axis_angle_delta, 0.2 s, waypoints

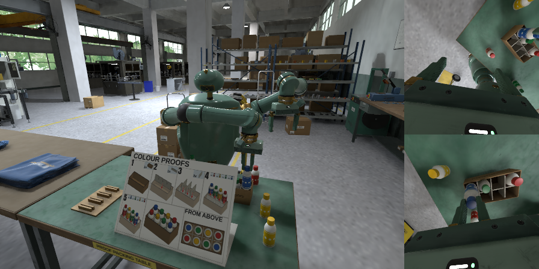R 555 66 1020, 0 0 -100, -49 -87 0, 22. L 448 274 1147, 0 0 -100, 0 -100 0, 110. Base. Camera 1319 -252 1432, -94 16 -31, 17 99 -1

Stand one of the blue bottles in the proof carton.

right position: 0.0 -0.1 -0.5; gripper: 1.7
left position: 0.0 0.0 0.0
